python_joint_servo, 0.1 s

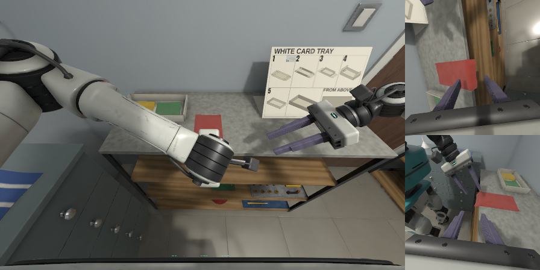R joints 101 77 -110 102 -37 64 -81, 416 -227 1010, 1 79 -61, 100 -1 -1, 50. L joints 98 8 -105 121 -122 86 27, 405 -21 950, 55 -4 -84, -84 1 -55, 70. Torso joints 385. Base. Head 0 49. Camera 148 0 1352, 66 0 -75, 0 -100 0
right.servo_j([1.764, 1.338, -1.927, 1.788, -0.645, 1.112, -1.420])
right.gripper.move(0.050)
left.servo_j([1.713, 0.133, -1.831, 2.119, -2.122, 1.509, 0.475])
left.gripper.move(0.070)
torso.move(0.385)
base.move(0.000, 0.000, 0.000)
head.move(0.000, 0.848)

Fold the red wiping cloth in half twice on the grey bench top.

left.servo_j([1.694, 0.086, -1.916, 2.158, -2.277, 1.558, 0.581])
left.gripper.move(0.064)
